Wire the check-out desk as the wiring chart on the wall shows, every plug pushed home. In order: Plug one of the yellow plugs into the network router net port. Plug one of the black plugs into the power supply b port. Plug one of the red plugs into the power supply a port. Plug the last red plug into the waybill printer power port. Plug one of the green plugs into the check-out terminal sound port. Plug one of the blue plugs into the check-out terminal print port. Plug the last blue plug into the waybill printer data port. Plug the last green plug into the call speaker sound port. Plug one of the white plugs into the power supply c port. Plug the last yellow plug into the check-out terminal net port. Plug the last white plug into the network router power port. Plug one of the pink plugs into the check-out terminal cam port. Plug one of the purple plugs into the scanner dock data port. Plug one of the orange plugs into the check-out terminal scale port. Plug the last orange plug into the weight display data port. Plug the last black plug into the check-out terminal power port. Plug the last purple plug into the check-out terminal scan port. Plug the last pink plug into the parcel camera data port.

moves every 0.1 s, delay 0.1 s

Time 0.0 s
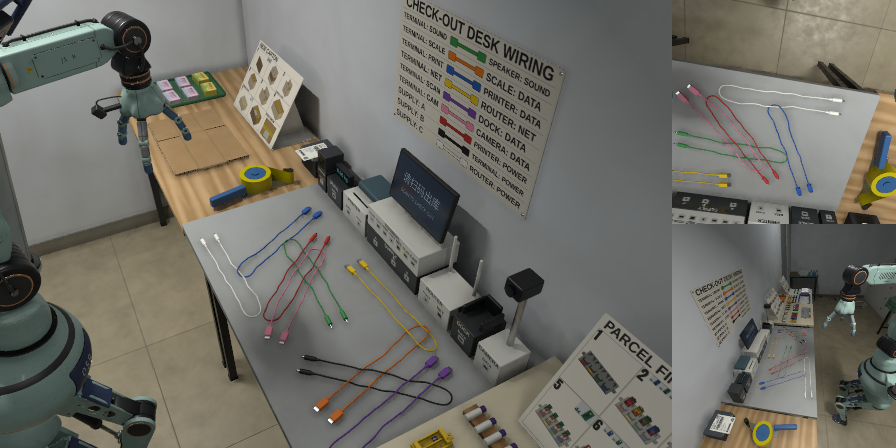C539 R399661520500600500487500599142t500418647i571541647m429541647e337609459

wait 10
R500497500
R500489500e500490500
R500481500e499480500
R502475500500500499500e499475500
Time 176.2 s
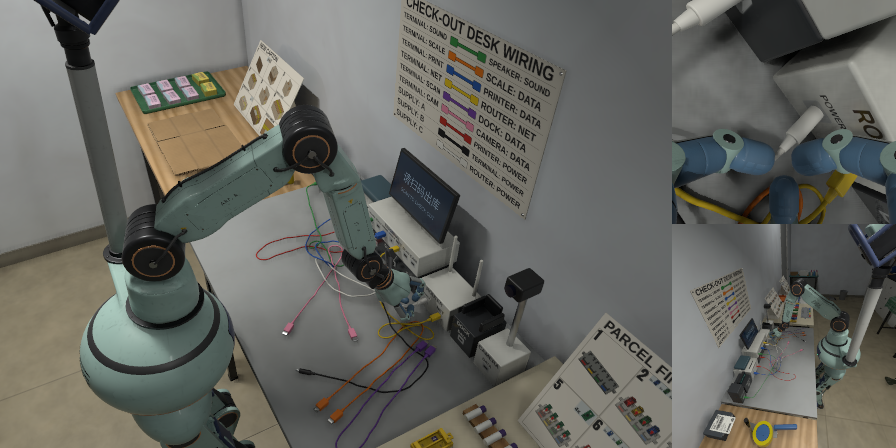C539 R549766500555580522569470435014t500485633i512507633m487508632e487634482

R485477498500514501500t500495500i505503500m496502500
R487479499500516501500
R489482500500516501500
R490484500500515501500
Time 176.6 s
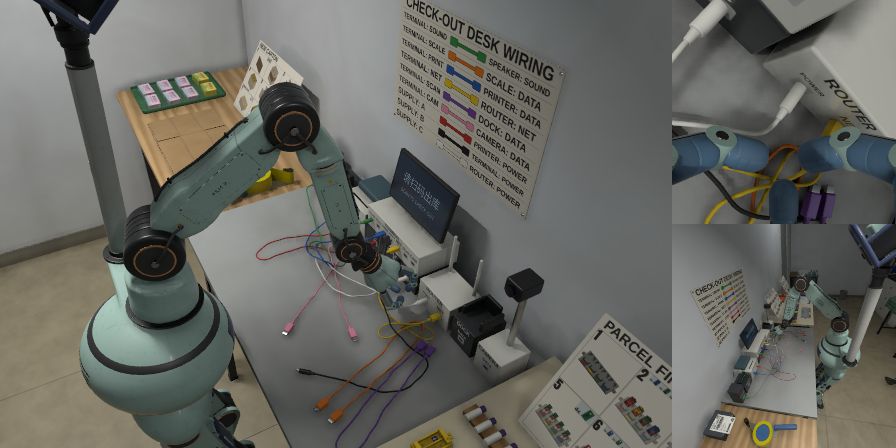C539 R543756499558581511554471421022t500480633i516509633m484509632e478624485

R489486501499514502500
R489488501499514502500
R488489501500514501500
R487491500500514501500
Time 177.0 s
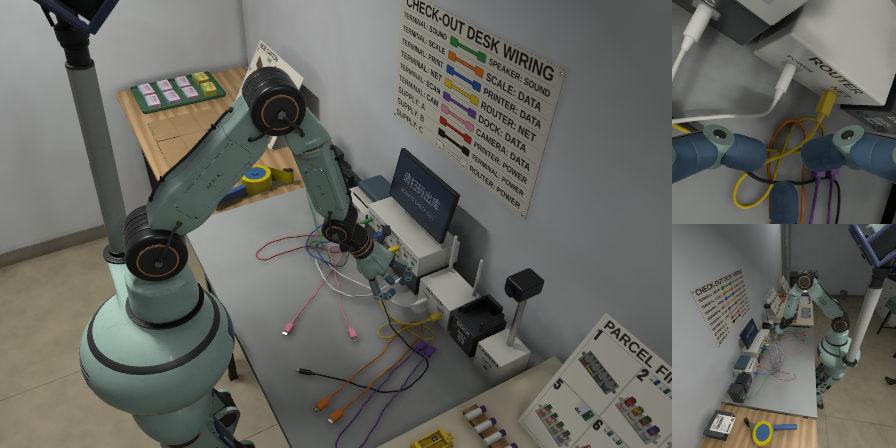C539 R538750499557582498537472411024t500480633i517510633m483510632e471618489

R486492500500515501500
R485493500500517501500
R482495501500518501500
R481498501500518502500
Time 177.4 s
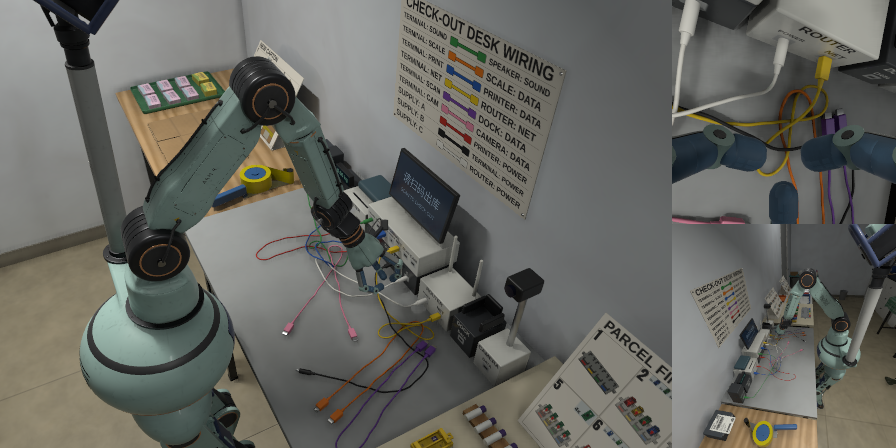C539 R532746499554583485516473405024t500480633i517510633m483510632e466615493

R481499500500519502500
R482500500501519501500
R481502500501519501500
R481504500500518502500
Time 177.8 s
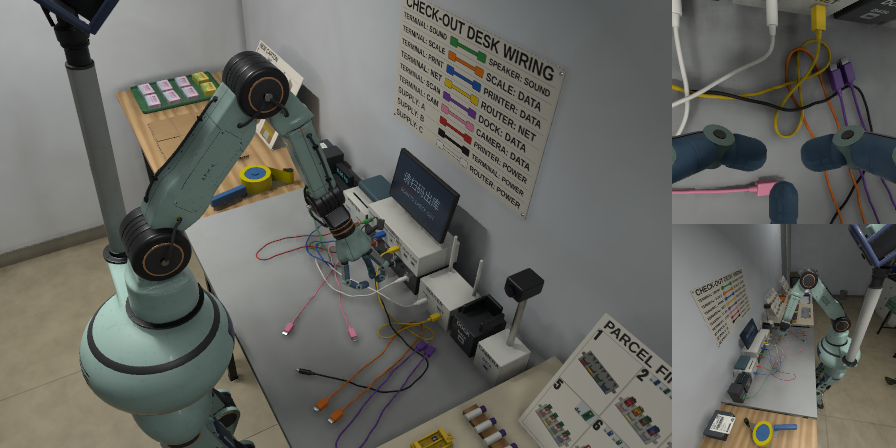C539 R523746499547584472489474404024t500480633i517510633m483510632e463614497

R481505501500519502500
R482507501501519501500
R483510500501518501500
R484513499501518501500
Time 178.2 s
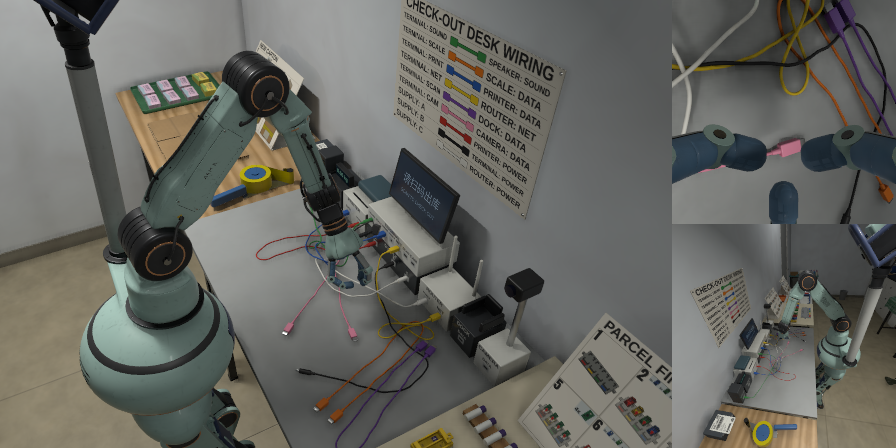C539 R514749499535585461463475411024t500480633i517510633m483510632e462616501

R484516500501518501500
R486518499501517501500
R490520498501515501500
R494521496501513501500
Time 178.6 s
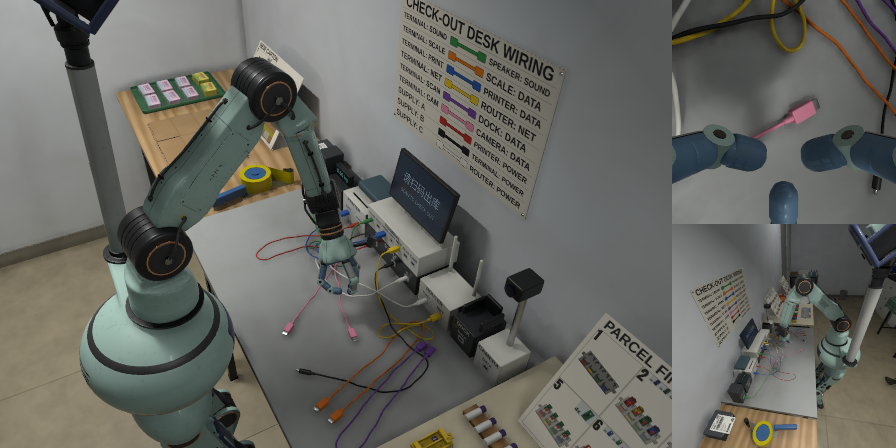C539 R507756498523586455441476423024t500480633i517510633m483510632e465621506

R498520494501511501500
R501518493501506500500
R502514495500502500500
R501508497
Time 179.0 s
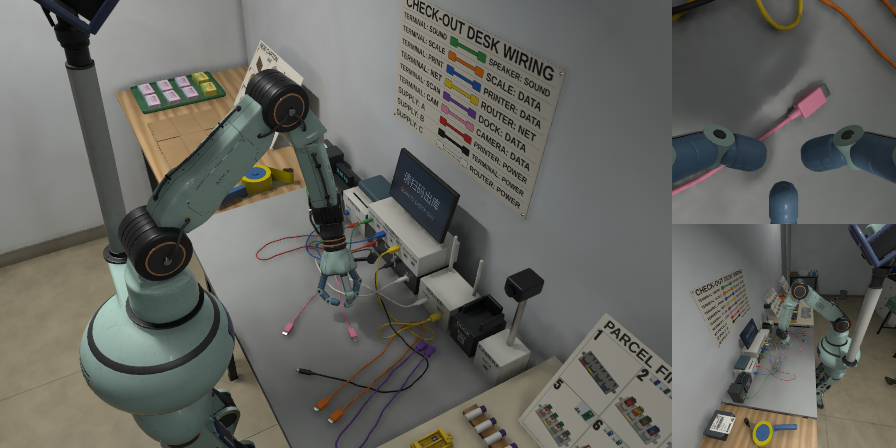C539 R506765496517587453432476431024t500480633i517510633m483510632e471628508

hold
hold
R503504492
R506508483
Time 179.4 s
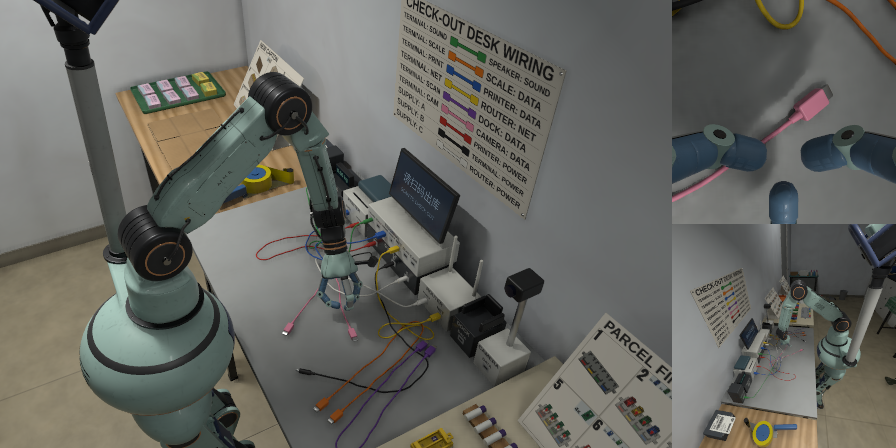C539 R507766495516587453432476431024t500480633i517510633m483510632e472629508

R507511480
R507512482
R505513486
R503513491
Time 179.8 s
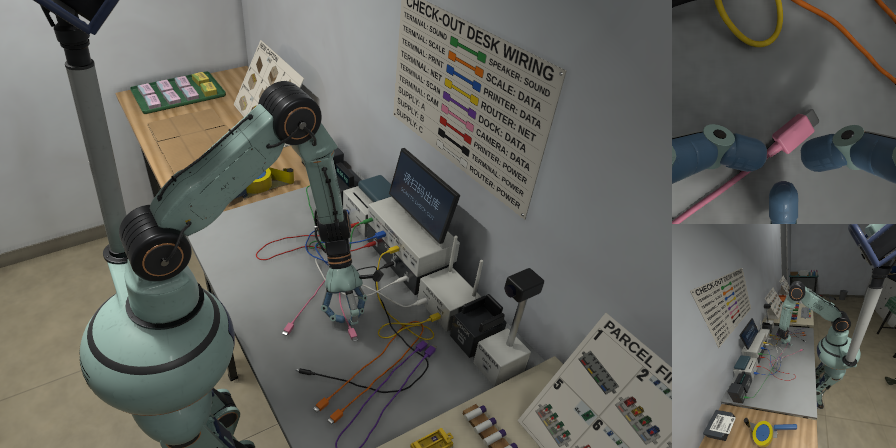C539 R510771487516587453432475431024t500480633i517510633m483510632e477633504

R502511495
R501509498
hold
hold
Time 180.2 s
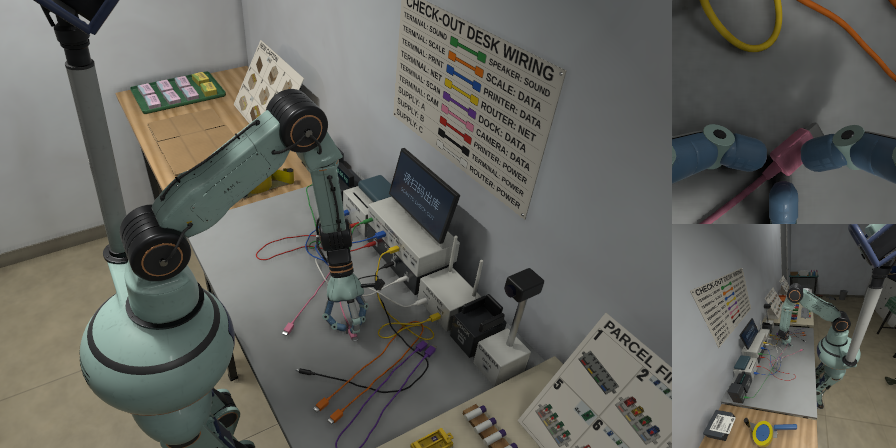C539 R510776485516587453432475431024t500480633i517510633m483510632e480637504

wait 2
R500501500
R500502500
R500503500
R500500500
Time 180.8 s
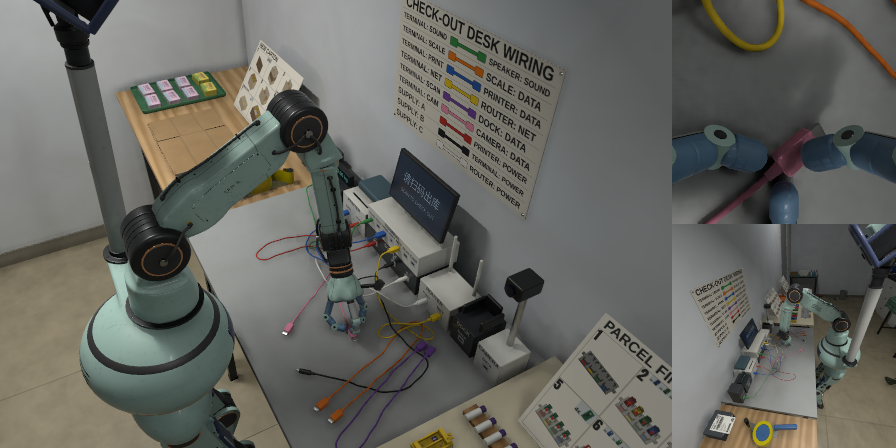C539 R510776485516587453432476431023t500480632i517510633m483510632e480637504

Rm499500501
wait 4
R500501500t500505500i495497500m504498500
R500502500
R500503500t500505500m504497500
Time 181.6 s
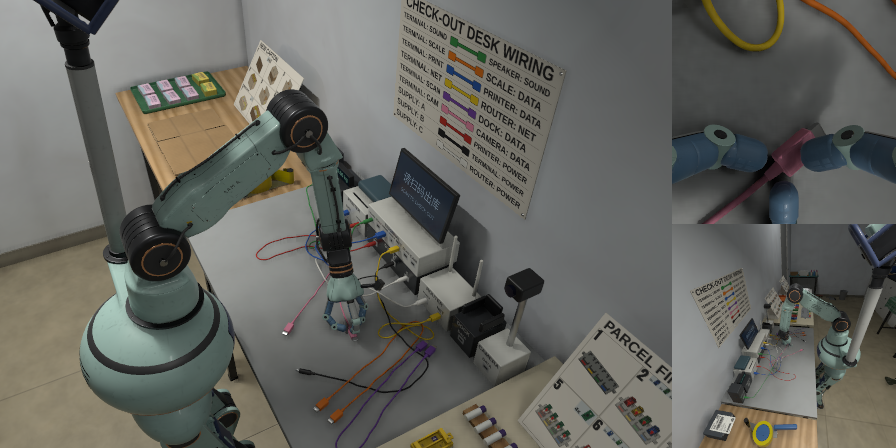C539 R510776485516587453432476431022t500481633i517509633m483510632e480637504

Rt500504500i495497500m504497500
R500503500t500504500m504497500
Rt500504500m502499500
Rt500499500m500500499
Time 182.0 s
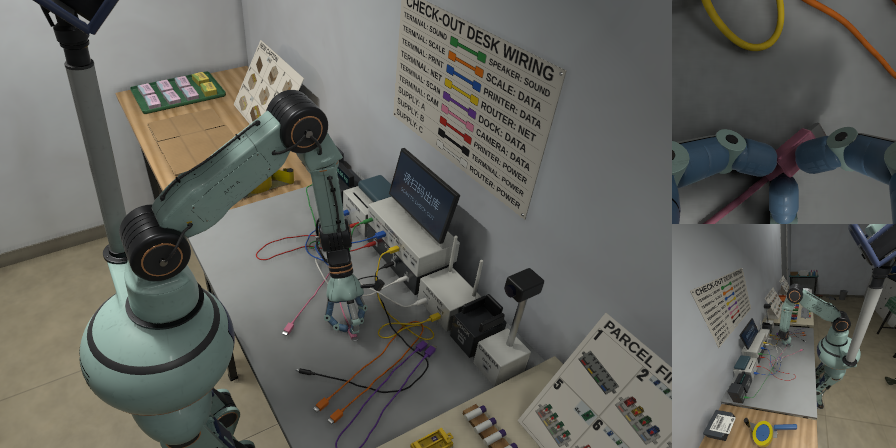C539 R510776485516587453432476431014t500486633i515508633m488507633e481637504

Ri494497499m500500499
Ri496498499
Rt500504498i495497497m504497498
Rt500505497i494497496m506497496
Rm506497497
Ri495497498m505496497
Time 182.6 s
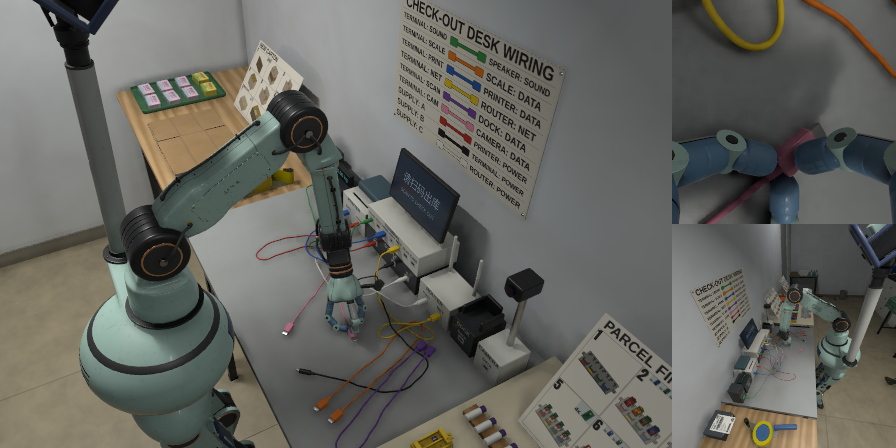C539 R510776485516587453432475431013t500487633i513508632m488508632e481637504

Rt500505497m506495496
R500498499i496497499m506494495
R500494499
R501491499t500505498i495497498m506496497
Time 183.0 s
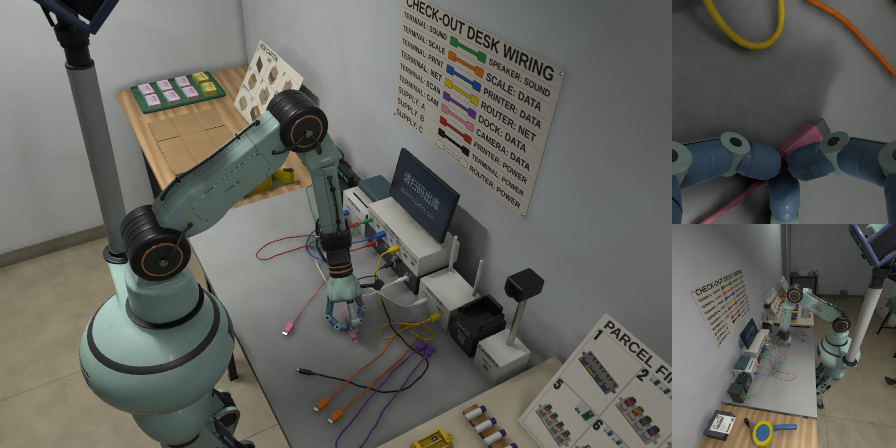C539 R510775485516587453432475431006t500489631i510505630m491506631e480637504

R500489500t500504498i497499499m504497498
R500487501t500503499i499500500m503498498
R500487500t500503498i499500500m504497497
R500488500t500504498i498499500m505496497
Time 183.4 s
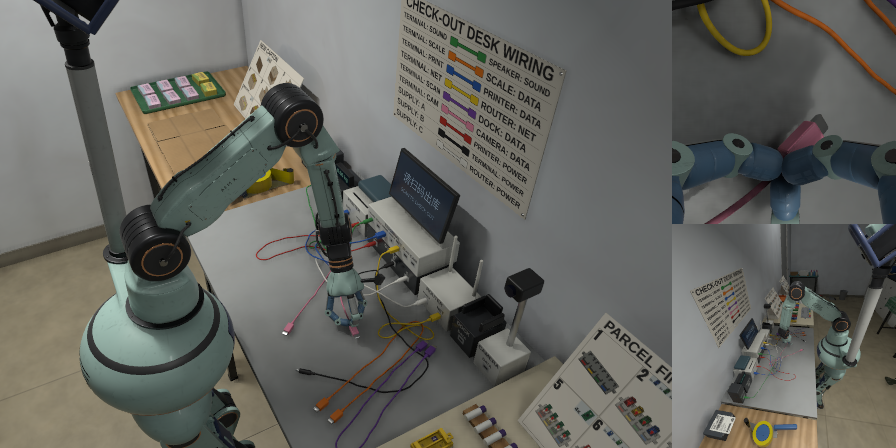C539 R510770485516587453432476431002t500490631i507504629m492506631e478633503

R500491500
R500495500
Rt500504498
hold
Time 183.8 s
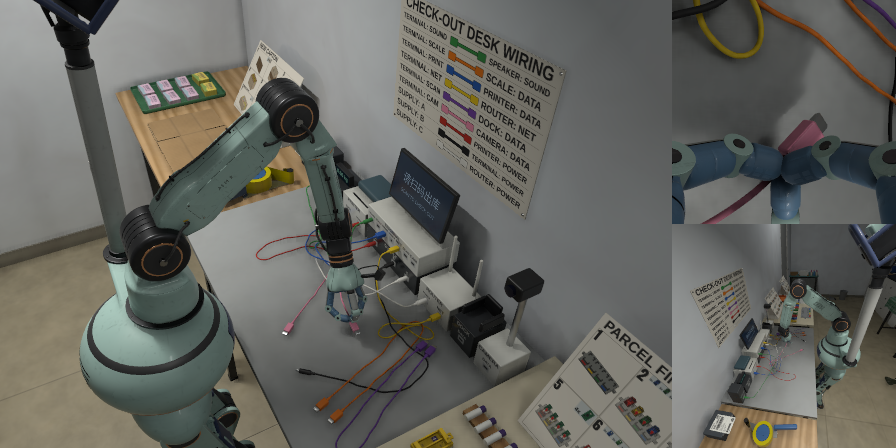C539 R510767485516587453432476431002t500491632i506503629m492506632e476630502

hold
R500493500500497500500
R500486500499494500500
R500483502499490500500
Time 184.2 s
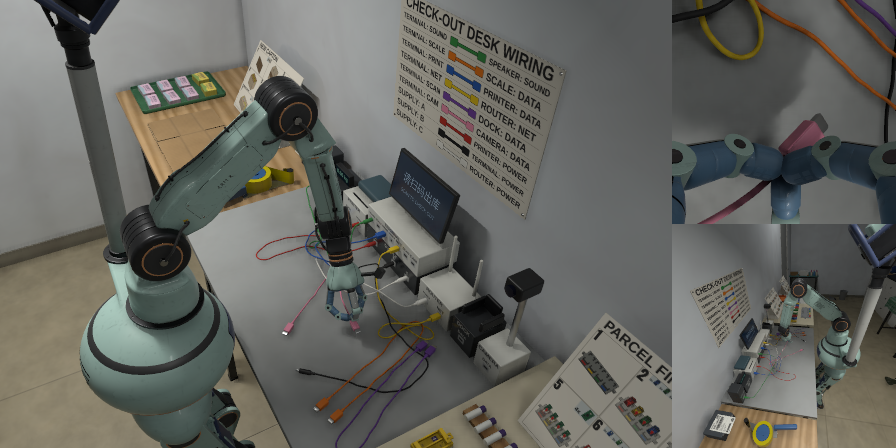C539 R511765485518587453434476429002t500491632i506504630m492506632e475628501

R502483504499487500500
R504483506499484500500
R505485508499483499500
R505487509499483499500t500505498i498499499m506495496
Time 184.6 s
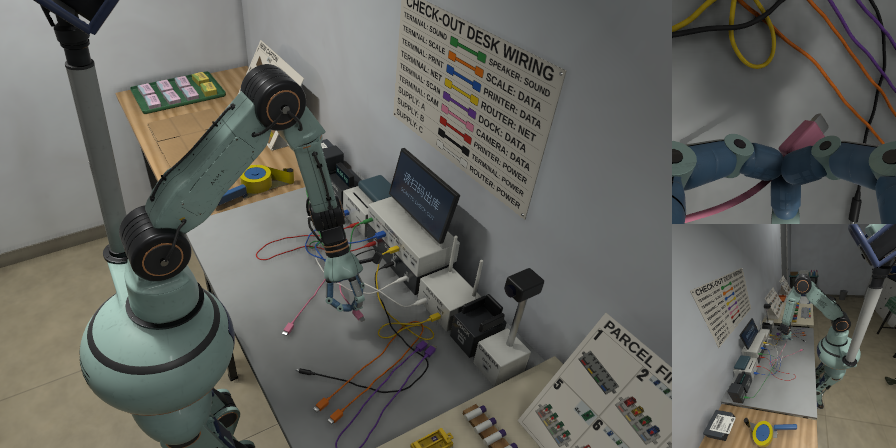C539 R512757487528586457450474417002t500491632i506504630m492506632e470622500

R505488509499482499500
R505489509499482499500
R506490509499482499500
R506491509499482499500
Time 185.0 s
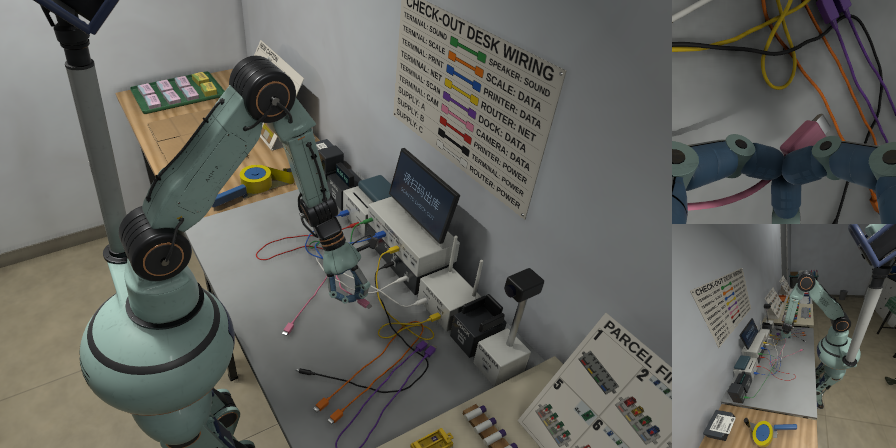C539 R515752492540585465474474407001t500491633i506504630m492506633e465617499

R505491508499483499500
R505492508500483499500t500505497i497498498m507495495
R506492509500483499500
R507493509500482499500
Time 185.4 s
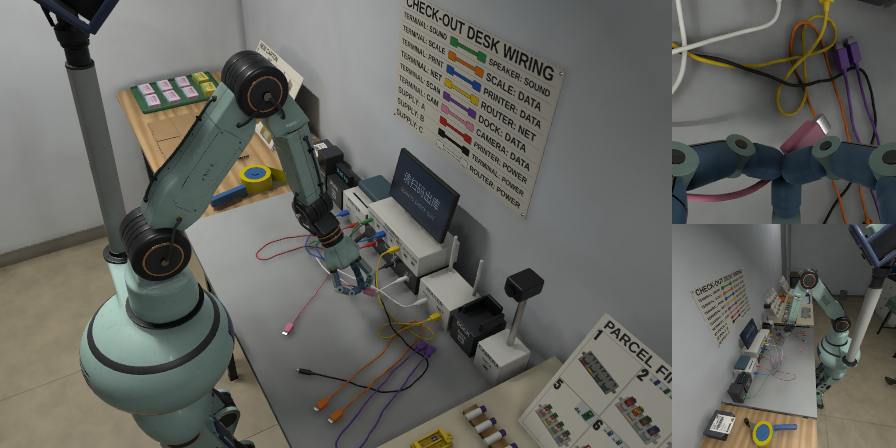C539 R517748496549584476499473404001t500492633i506504630m492506633e462614497

R507494510500482499500
R507495510500482499500
R507495510500483498500
R508496511500483498500
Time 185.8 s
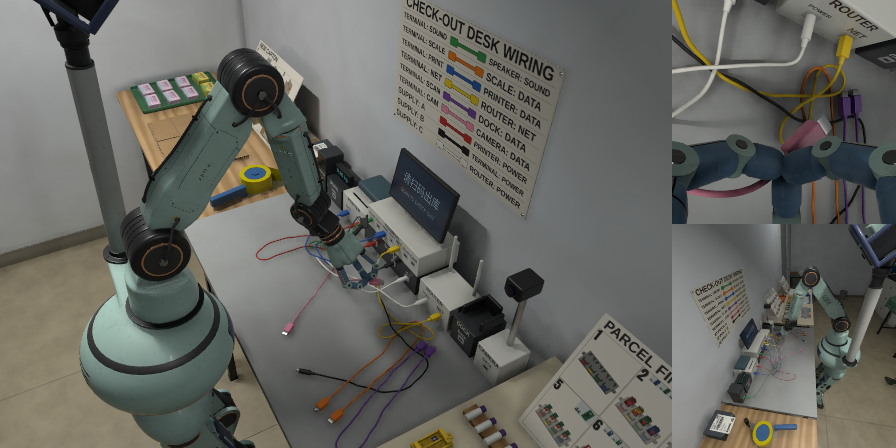C539 R521746500555583489525472407001t500492633i506504630m492506633e461612494

R508497511500482499500
R509499511500482499500
R511501512501482498500
R512503512501482498500
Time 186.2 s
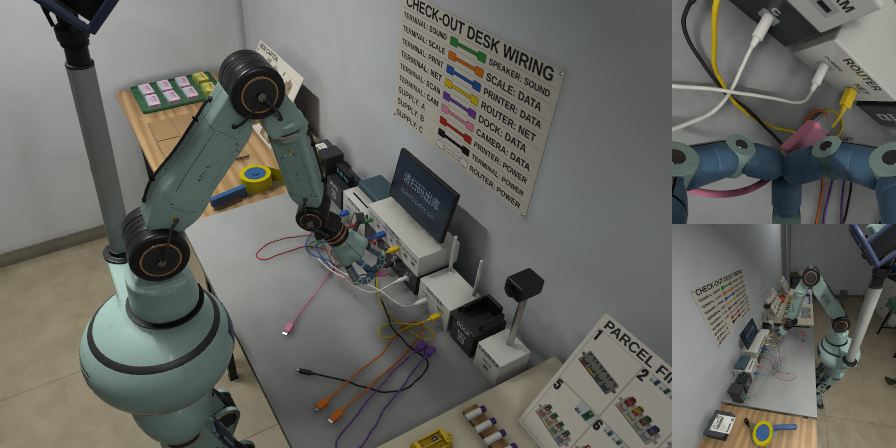C539 R525745506558581504547471417001t500492633i506504630m492506633e462611491

R512506511500483499500t500506496i496497497m508494494
R512509509500485499500i495497497
R513511508501486499500t500505497i497498498m507494495
R513512507501490500500t500506496i496497497m508494494
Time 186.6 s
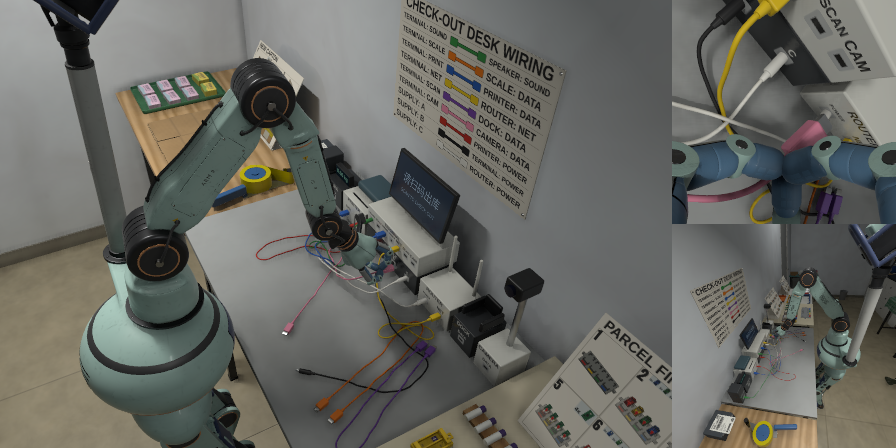C539 R530748511557580519566470431001t500492633i506504630m492506633e467614490

R514512507501493500500i495497496m509493493
R514509507i497498498m507494495
R513505506
R507501504
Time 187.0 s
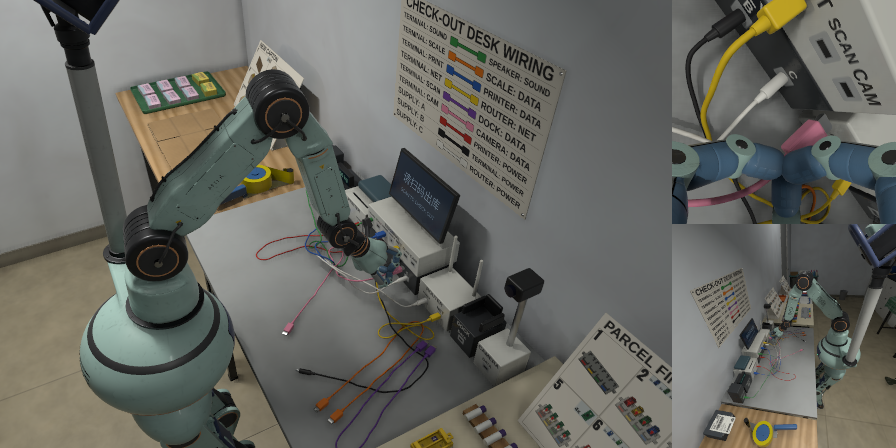C539 R536752514555580524571470437001t500492633i506504630m492506633e473620489

R502500502
hold
hold
hold
R502499501499499500500
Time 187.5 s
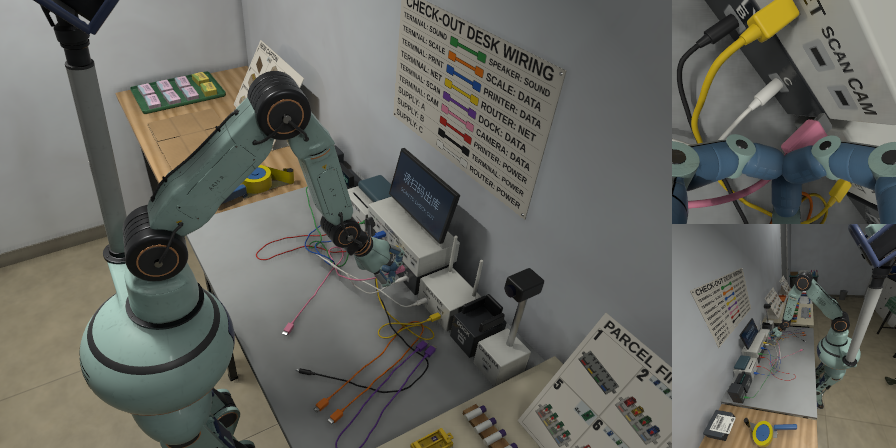C539 R538753515555580524571470437001t500492633i506504630m492506633e474621490

R504499502499499501500
R505499502499499502500
R505499502499498502500
R505500503500498502500
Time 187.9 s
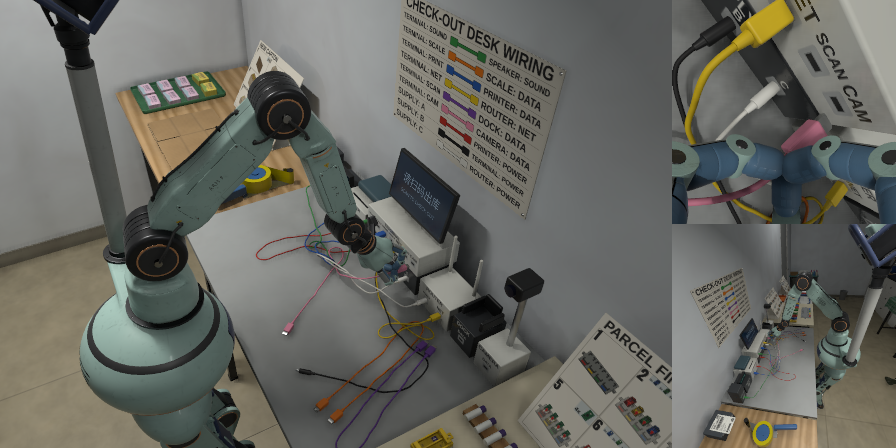C539 R539752516553581524573471438001t500492633i506504630m492506633e474621490

R505500503500499502500
R505499503
R504499503
R504500502
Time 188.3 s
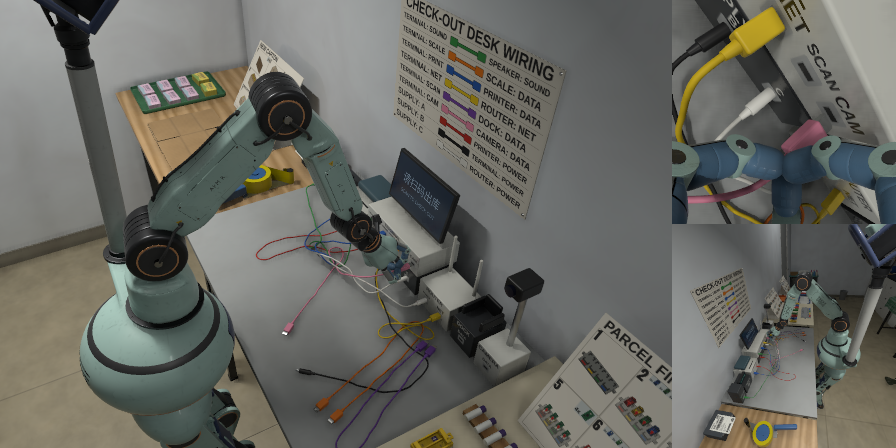C539 R541752517551583525575472439001t500492633i506504630m492506633e474621490

R504500502
R504500502
R505500502
R506500503i496497497m508494494
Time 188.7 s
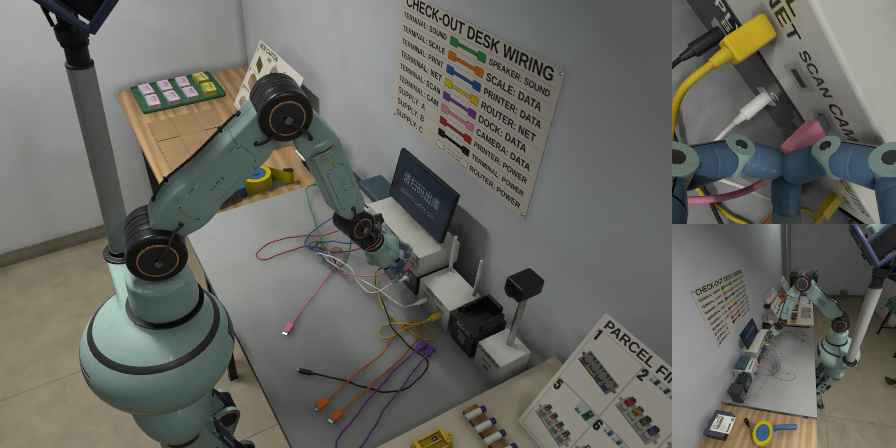C539 R543752518551583525575472439001t500492633i506504630m492506633e474622490

R507500503t500507495i495497496m509493492
R507500504t500508495i494496496m510493492
R508500504
R509500505
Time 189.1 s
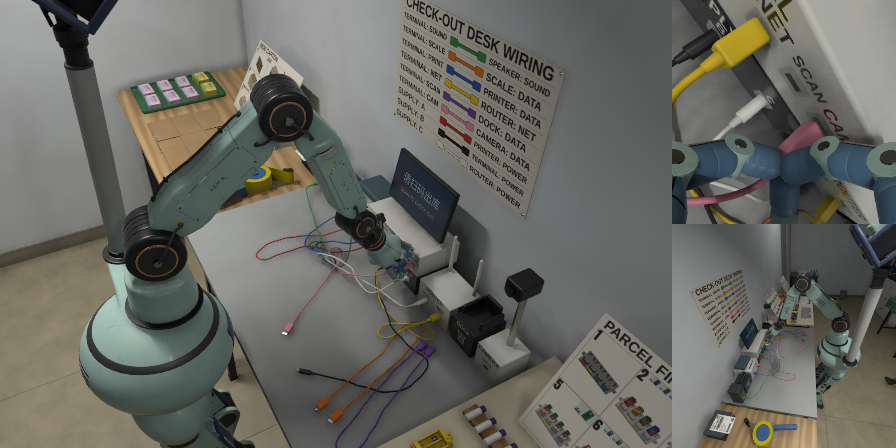C539 R544752518551583525575472439001t500491633i505503630m492505633e475622490

R508500504
R507500504
hold
hold
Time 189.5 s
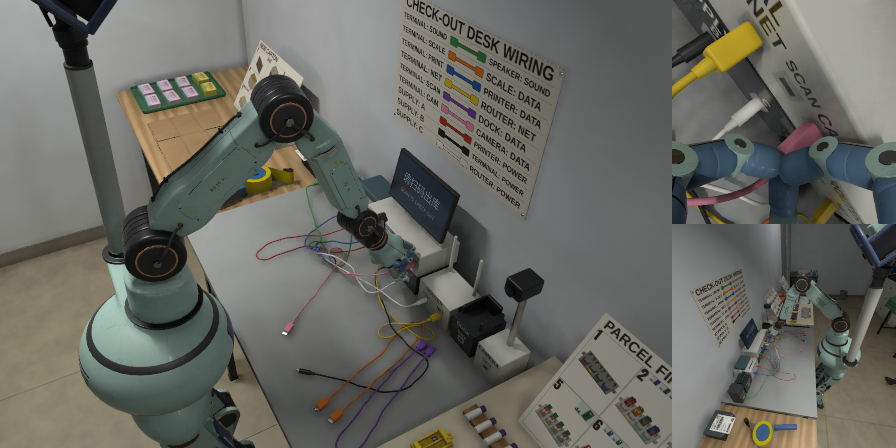C539 R545752519550583524575472439001t500491633i505503630m491505633e475623490

R503500502
R500500500t500505496i498499498m507496494
R498501499t500499498i504502501m501500497
R497501498t500495499i507504502m496502499
R495499497t500494500i508504503m495502500
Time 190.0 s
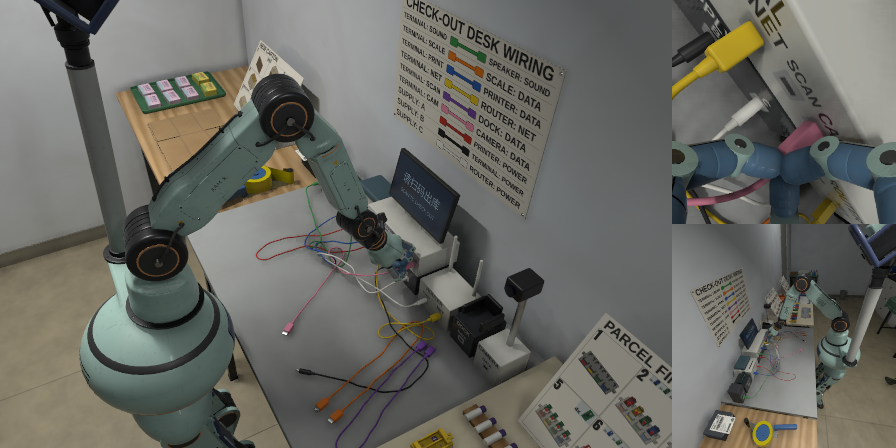C539 R544752518551582525575472439001t500491633i506503630m492506633e475622490

R493496497
R491490495499499501500
R490484491497498501500i501501500
R492484480493498503500
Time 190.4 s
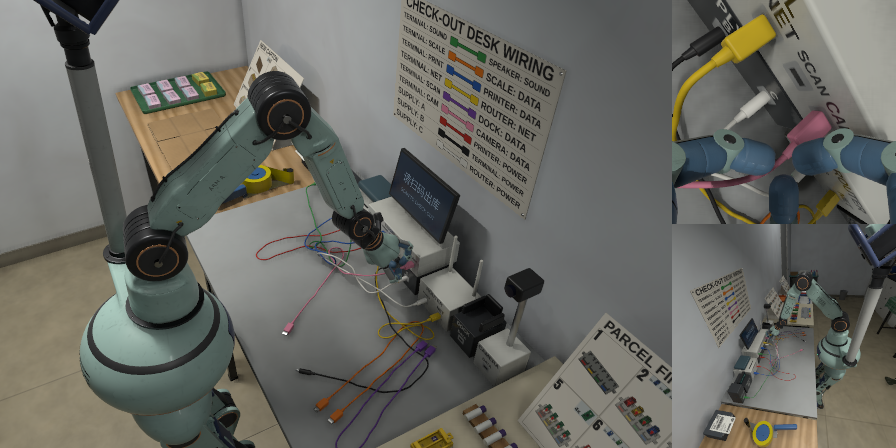C539 R542750517550583525575472440014t500485633i513507633m487507633e473620489

R496489470489497505500t500494500i505503500m495503500
R500496463486497507500t500482502i515509501m485509501
R503500462485496509500t500480507i524514514m476514514
R505501463485495511500t500469513i526515512m474515512
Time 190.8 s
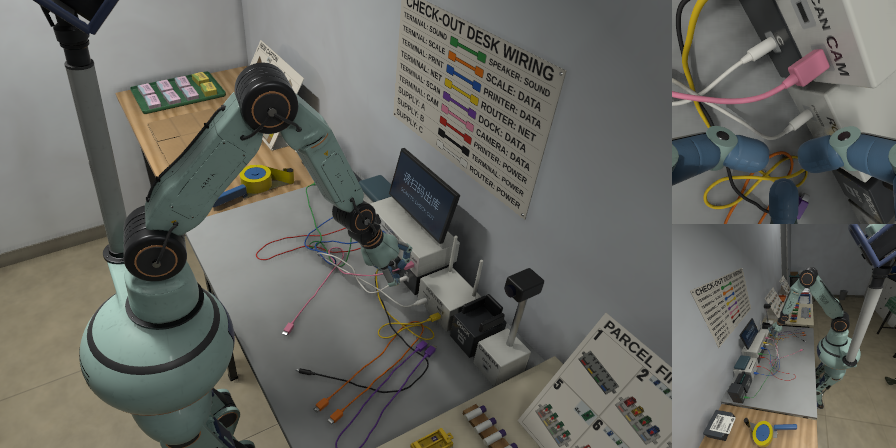C539 R539746505544589514579469448027t500478633i518510633m482510633e469615484

R505500465486494512500i520511509m480512509
R505499465487493513500i512507503m488507503
R505500466489494513500t500495501
R505502466490494514500
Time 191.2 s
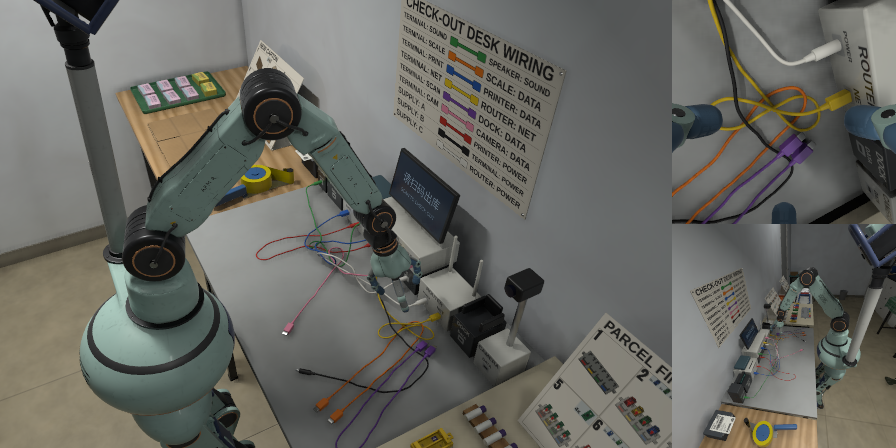C539 R540746488527596498589474462088t500448647i545526646m455526646e471616480

R505503465490494515500t500498500
R505506464492495516500
R505510464494495516500t500499500
R505516466495496515500
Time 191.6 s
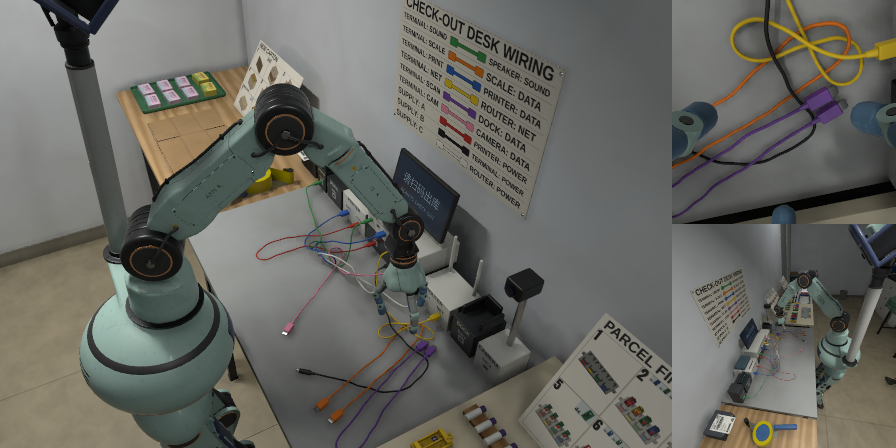C539 R541747472506599486596491473093t500445647i547527647m453527647e478622476

R504519470496497514500
R503521474498498511500
R503521480499499507500
R501520488499500504500
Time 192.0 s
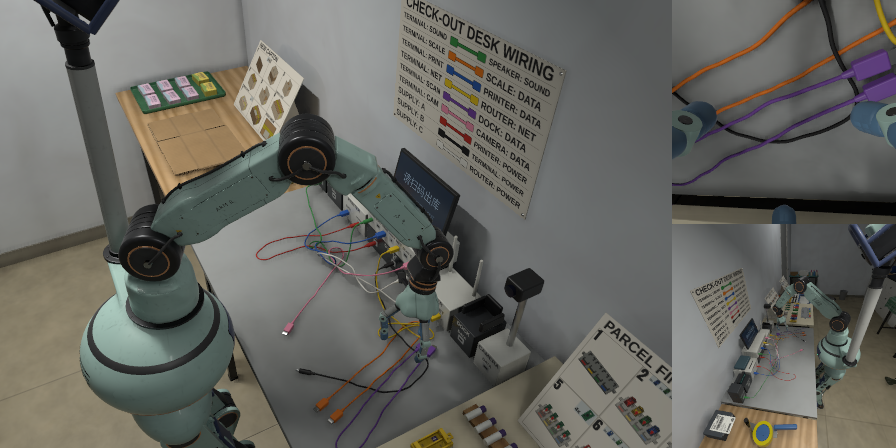C539 R543755459486597482597510478093t500445647i547527647m453527647e488634470

R500515496
R500509500
hold
R500500500
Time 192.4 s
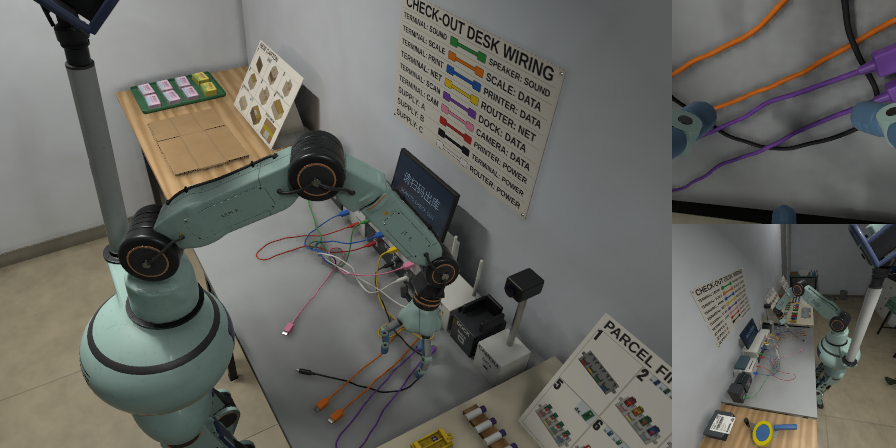C539 R543762455482597481597513477093t500445647i547527647m453527647e492640468

hold
R500501500
R499508502
R499515503
R499515502
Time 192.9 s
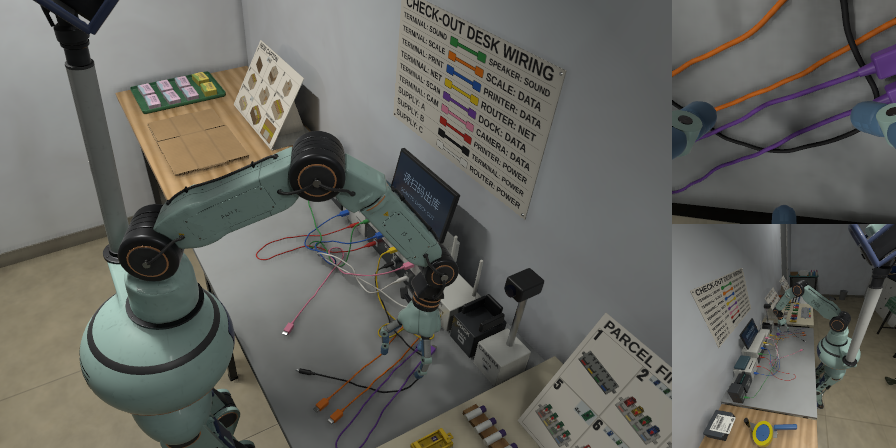C539 R543764456483597481597513477093t500445647i547527647m453527647e492641469

R500512501
R500506500
R500502499
R504500497500502500500
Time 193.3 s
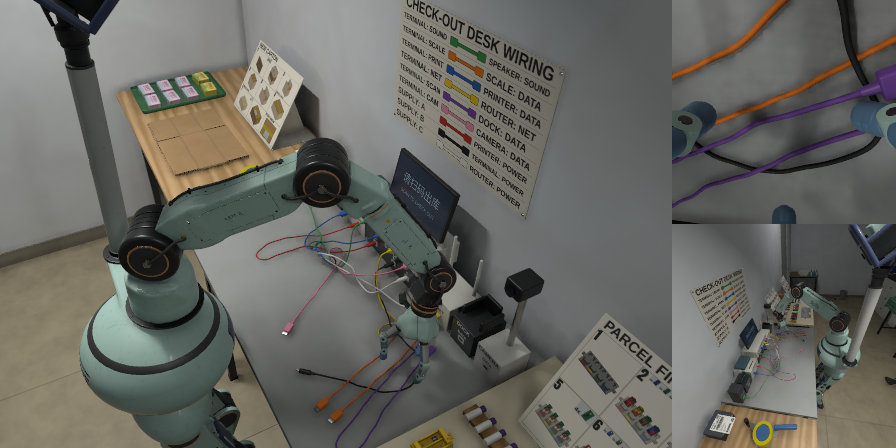C539 R542769456482597481597513478093t500445647i547527647m453527647e494644469

R509500495500503500500
R511500491500504500500
R511500487500505500500
R510501485500506500500
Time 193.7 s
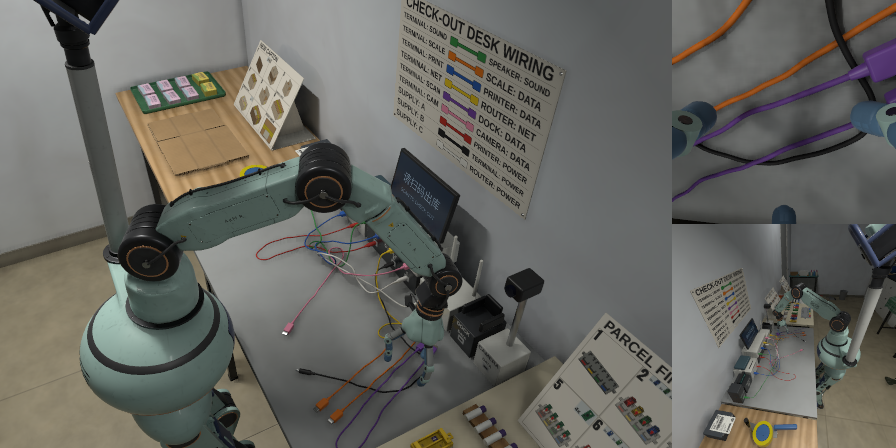C539 R546769454482597481596513474093t500445647i547527647m453527647e495647467

R510500485500505499500
R508500488500504499500
R506500491500503500500
R504499502500500500500
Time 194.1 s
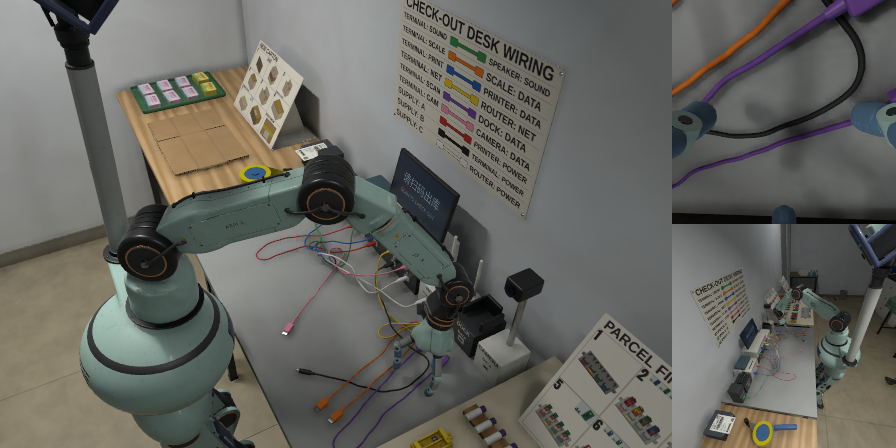C539 R550769448481597483593513466093t500445647i547527647m453527647e496650463

R502498513500496500500
R500499520500493500500
R498501520500492500500
R498504516500494500500
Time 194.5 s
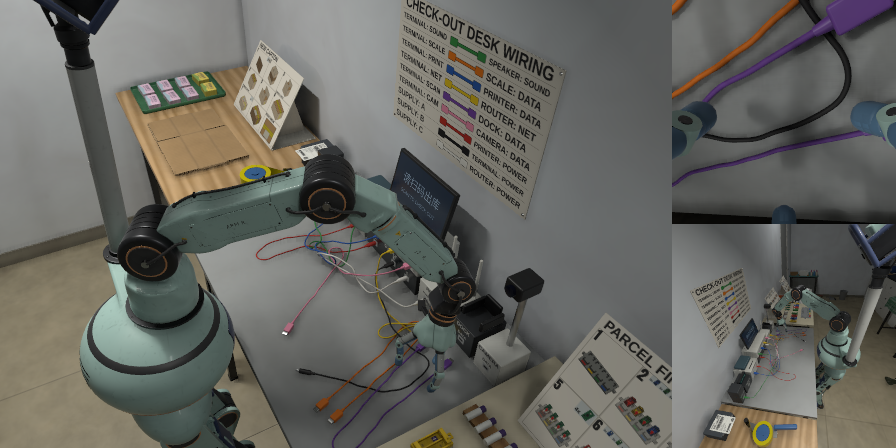C539 R551768452481597482595513471093t500445647i547527647m453527647e496651466

R498505510500496500500
R494504502
R490501495500499500500
R487500490
